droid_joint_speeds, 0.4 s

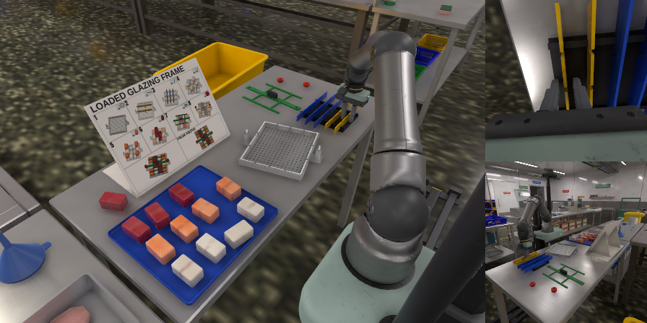R joints 59 54 1 69 -1 57 -148, 378 -556 27, 0 0 -100, 100 1 0, 22. Torso joints 521. Base. Camera -8 547 749, 48 -58 -65, -78 -63 -1

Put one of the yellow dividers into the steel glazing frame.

[0.00, 0.00, 0.00, 0.00, 0.00, 0.00, 0.00, 1.00, 0.000, 0.000, 0.000, 0.000]
